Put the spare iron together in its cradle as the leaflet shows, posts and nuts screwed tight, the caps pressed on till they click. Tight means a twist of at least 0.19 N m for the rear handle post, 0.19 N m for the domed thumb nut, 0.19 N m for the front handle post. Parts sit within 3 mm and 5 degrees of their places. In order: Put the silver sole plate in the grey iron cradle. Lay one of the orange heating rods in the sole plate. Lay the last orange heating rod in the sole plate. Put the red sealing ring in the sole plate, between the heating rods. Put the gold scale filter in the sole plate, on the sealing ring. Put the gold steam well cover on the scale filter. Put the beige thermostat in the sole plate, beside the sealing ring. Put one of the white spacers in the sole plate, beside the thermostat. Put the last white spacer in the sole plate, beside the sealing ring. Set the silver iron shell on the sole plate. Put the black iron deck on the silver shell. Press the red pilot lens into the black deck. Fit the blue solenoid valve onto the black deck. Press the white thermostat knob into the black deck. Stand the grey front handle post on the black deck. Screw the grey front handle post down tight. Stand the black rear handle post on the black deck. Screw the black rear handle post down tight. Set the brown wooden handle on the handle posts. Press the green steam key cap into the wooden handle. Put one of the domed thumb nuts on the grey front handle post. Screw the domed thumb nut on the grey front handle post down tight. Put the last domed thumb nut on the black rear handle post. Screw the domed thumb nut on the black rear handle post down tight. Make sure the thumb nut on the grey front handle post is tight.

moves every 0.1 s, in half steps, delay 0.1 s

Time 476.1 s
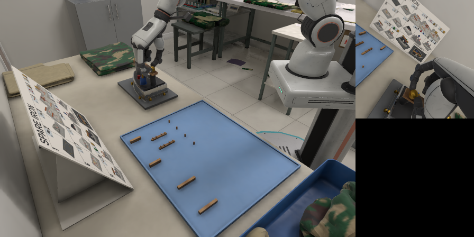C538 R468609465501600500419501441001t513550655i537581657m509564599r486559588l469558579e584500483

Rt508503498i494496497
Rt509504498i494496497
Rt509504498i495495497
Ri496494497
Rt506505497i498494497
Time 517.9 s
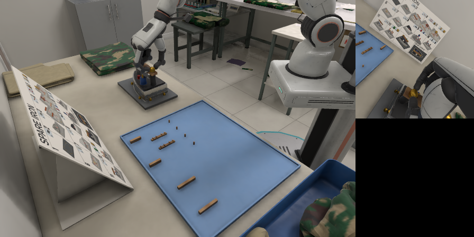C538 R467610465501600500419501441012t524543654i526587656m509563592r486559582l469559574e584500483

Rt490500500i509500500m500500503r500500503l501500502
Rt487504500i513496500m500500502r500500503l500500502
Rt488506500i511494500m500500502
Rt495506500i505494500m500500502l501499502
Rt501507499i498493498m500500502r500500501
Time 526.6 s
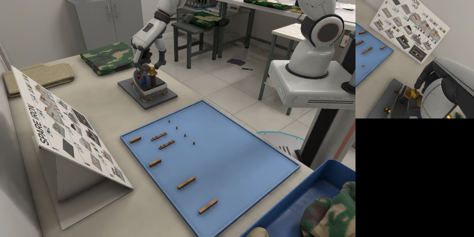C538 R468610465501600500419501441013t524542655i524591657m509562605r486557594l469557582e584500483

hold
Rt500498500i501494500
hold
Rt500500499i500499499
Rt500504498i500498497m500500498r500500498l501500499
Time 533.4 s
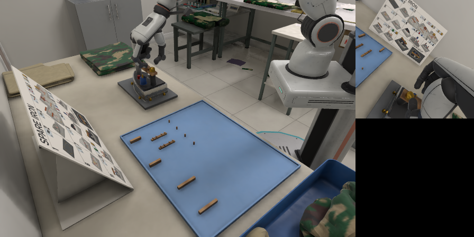C538 R467605466501600500419501441015t524541655i525593658m509562606r486557594l470555584e586499483

Rt500475521i502535521m498521550
Rt501453517i508547514m499563565
Rt499458507i509535503m499580548
Rt497474500i507517499m502560518
hold
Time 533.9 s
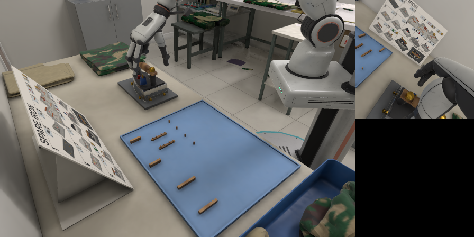C538 R467605465501600500419501441135t523487676i532646677m507640679r486557594l470555584e586499483

Rt498497499i501502500m502509499
hold
hold
hold
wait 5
R502476502500498502500t500509501i500493501m500494500
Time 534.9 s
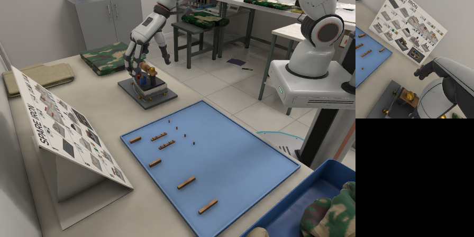C538 R467605466501600500419501441136t521484675i533648677m509649678r486557594l470555584e586499483

R504456502500494502500t500515501i500488501m500489500
R504458502498484502500t500515501i500488500m500487500
R502476500498474500500t500512500i500489500m500487500
R500484502498470500500t500513500i500489500m500487500
R502486502498470500500t500513500i500488500m500488500
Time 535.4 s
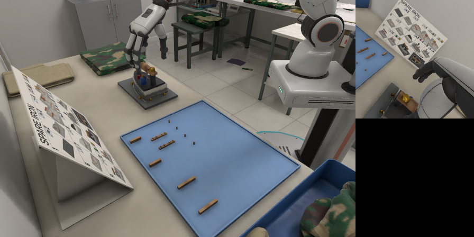C538 R468597465499600499429499430106t521504677i533631678m509632678r486557594l470555584e585500485

R504484502498470500500t500512500i500489500m500488500
R506484500498470500500t500510500i500489500m500488500
R506490500498470500500t500509500i500489500m500488500
R506498500498470500500t500509500i500488500m500488500
R504508500496470500500t500509500i500488500m500488500
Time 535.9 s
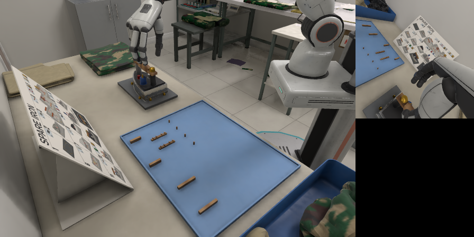C538 R469594465498600498452498412068t521522677i533612678m509612678r486557594l470555584e579504487

R504514500496470500500t500509500i500488500m500488500
R502518502498476500500t500509500i500487500m500488500
R502520502498486500500t500510500i500494500m500495500
R502514500498494498500t500509500i500495500m500495500
R502504500500498498500t500501499i500497499m500498499
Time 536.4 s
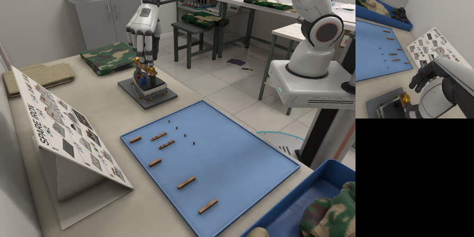C538 R469598466498600496472495404037t521537677i533595678m509595678r486557594l470555584e573509488

Rt500504499i500494499m500495499r500501497l500501497
Rt500501500i500499500m500500501r500501500l500500501
Rt500504500i500499500m500499500r500500499l501500500
Rt500500501i500502500m500500501r500500502l501499502
hold
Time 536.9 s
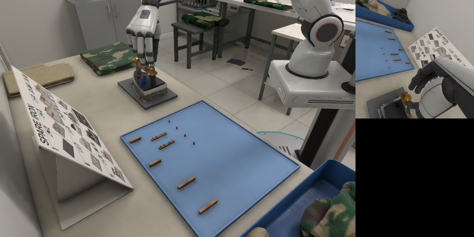C538 R469598465499600496472496404029t522541677i533591678m509592678r486557593l470555584e573510488

R502500500r500500501
hold
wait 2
R502500500
R502504498
R502508498
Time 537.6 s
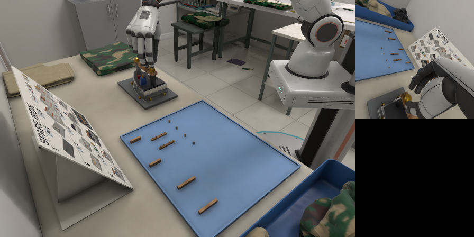C538 R469599465499600496472496404030t521540677i533592678m509592678r486557594l470555585e573510488

R502510498
R502510500
R502508500
R502508502
R502510500
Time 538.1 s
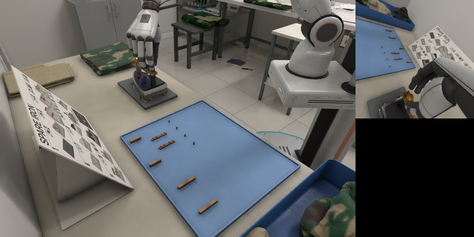C538 R469602465499600496472496404030t522540677i533592678m509592678r486557594l470555585e572511488

R502510500
R502508500
R502504502
R504502502
hold
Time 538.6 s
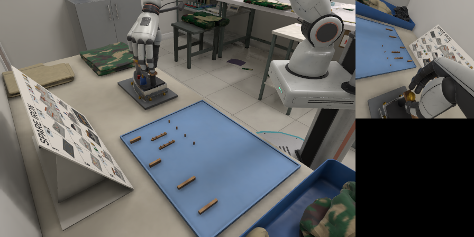C538 R469605465499600496472496404030t521540677i533592678m509592678r486557594l470555585e572511488

R502498500
hold
Rt500507500i500497501m500494500
hold
R500498500t500506499i500495500m500494499
Rt500501499i500493499m500494499
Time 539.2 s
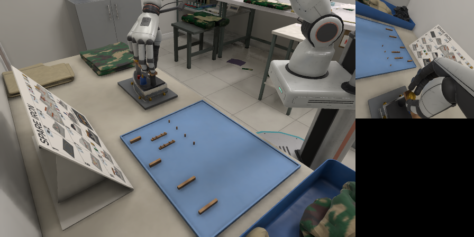C538 R469605465499600496472496404020t522546677i533589678m509586678r486557594l470555585e571511488

Ri500494500m500494500
Ri500495500m499500500
Rt500504499i500499499m500498499
Rt501515496i499495498m500493497r500500497l500501497
R502498502500504500500t502522493i498491496m500489495r500500496l501500496
R502498502500512500500r500500496l501501496
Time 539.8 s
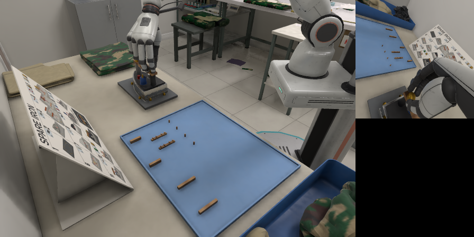C538 R469605465499600496472496404015t522547676i534583678m509583678r486557592l470556583e572511488

R504498500500520502500t501520494i498491497r500500496l501501496
R502496500500522502500t502521494i498490497m499489496r500500496l501501496
R502496500500522500500t502524492i498489496m499488495r500501496l500501497
R502498500500524500500t503527491i498487496m499486494r500501496l500501497
R502498500500524502500t503528490i498486495m499486493r500501496l500501497
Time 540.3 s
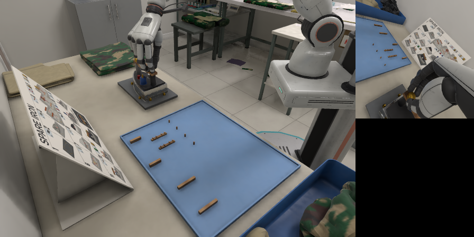C538 R469605465499600496454496411013t522548676i533583677m509582678r486558586l470557577e577506487

R502496500500522502500r500501496l500501497
R502496500500522502500i497487495r499501497l500501497
R502496500500522500500
R502496500500522500500r499502498l500501499
R502496500500522502500
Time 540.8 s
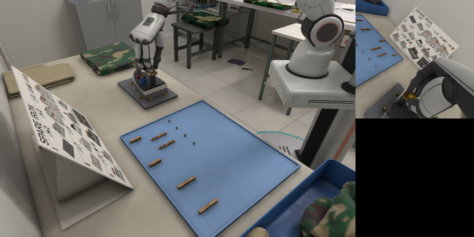C538 R469605465498600496435496424013t522548676i534582678m508581677r486559581l469559573e583501485

R502496500502522502500t502525492i498488496m500488495
R502496498502522502500t503528490i497487495m500487494r500501499
R502496498500522502500
R502498500500522500500
R502496500500518500500
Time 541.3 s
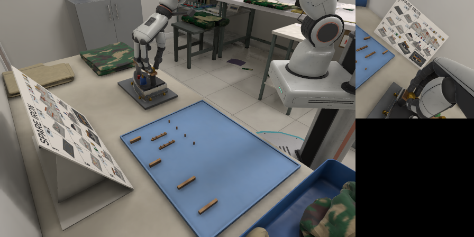C538 R469605465497600497420496440013t521548676i533582678m509582678r486561580l469559572e588498483

hold
Rt503526491i498488496m499487494r500501499
Rt502519494i499491497m499490496
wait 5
Rt501511497i499495498m500494497
Rt500501500i500499500m500499500
Rt500499500i500501500m500501500
Rt500499500i500502500m500502500
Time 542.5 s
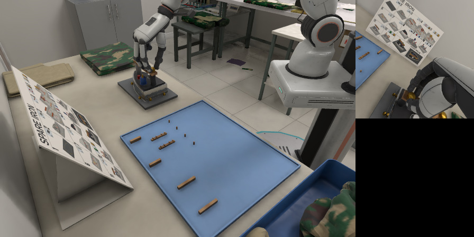C538 R469604465497600497417496444017t521545677i535583678m509583679r486561579l469559572e589497483

Rt500499500i500502500m500502500
Rt500498500i500503500m500503500
Rt500495499i500506500m500509499r500499502l500499502
Ri499506500m500507499r500497509l500499505
Rt500499500m500504500r500498506l501498505
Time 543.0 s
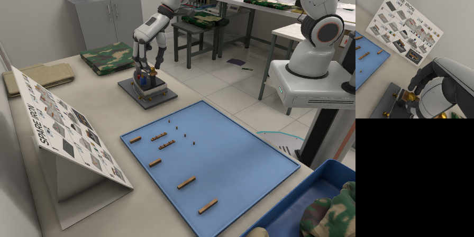C538 R469604464497600497417496444029t521540676i534590678m509592678r486559583l468558575e589497483

Rr500496506l501497508
R502500500500494500500r500497505l501498506
R502500500500482500500l501499505
R502500502500474500500r500500503
R502498502500472500500r500501502l501500502
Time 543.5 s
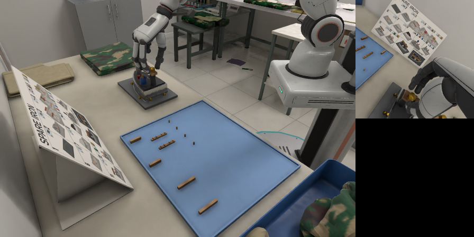C538 R469605464497600497424496435029t521541677i534591678m509592678r486556591l470556584e586499484

R502498502500470500500r500501502
R502498504500470500500r500501502
R500498502498470500500
R500498502498470498500
R502500502500470498500
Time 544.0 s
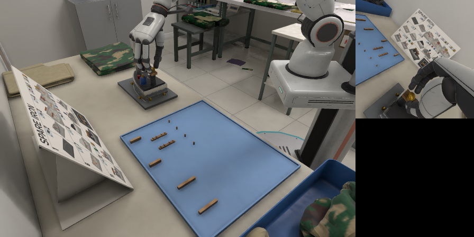C538 R469604465497600497447496416029t521541677i534591678m509592678r486557594l470556585e579504486

R502500502500470500500
R500498502498470500500
R500500502498470498500
R502500500500476498500
hold
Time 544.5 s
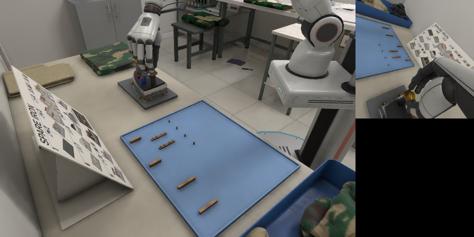C538 R469605465498600496471496404029t521541677i534591678m509592678r486557594l470556585e572511488

hold
hold
hold
Rt500505500i500496500m500495500
hold
Rt500505500i500495500m500494500
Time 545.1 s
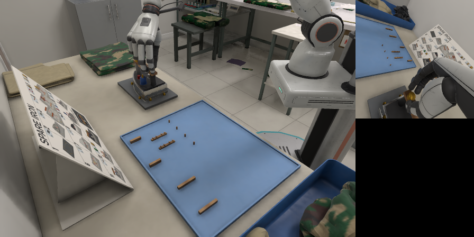C538 R469605465499600496472496404022t521545677i534588678m509588678r486557594l470556585e571511488

Rt500499500i500495500m500494500
Rt500499500i500495500m500494500
Ri500495500m500498500
Rt501506498i500498499m500497498l500500499
R502500502t501516495i499495497m499493496r500501497l500500497
R502500502500508500500t502525492i498490496m499489494r500500496l501500496
